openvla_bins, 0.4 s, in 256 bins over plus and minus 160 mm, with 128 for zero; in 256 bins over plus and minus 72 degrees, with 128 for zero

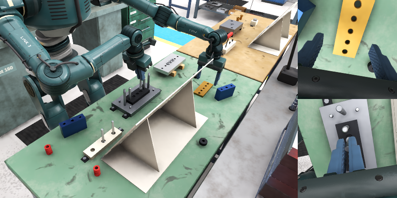R -33 -95 957, 13 61 78, 79 41 -45, 7. L 273 -92 1063, -4 77 63, -82 -39 42, 76. Base. Camera 644, 5 -77 -63

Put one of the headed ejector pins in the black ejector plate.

128 133 133 128 128 128 0 128 128 128 128 128 128 176 128 128 128
